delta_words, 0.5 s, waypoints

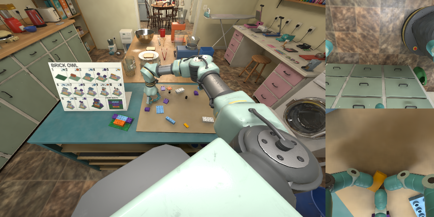R -75 567 538, 0 100 0, 61 0 -80, 16, tips 0 -19 132, 12 9 131, -11 8 131. L -539 343 -21, 0 100 0, 85 0 53, 142, tips 0 82 147, 71 -41 147, -71 -41 147. Base. Head -32 50. Camera 1438, 0 77 64, 100 0 0

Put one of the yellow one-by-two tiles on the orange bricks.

R up 3 open 1t500502499i503498501m498497501 L right 0 tipaway 0 B500500500 E500500
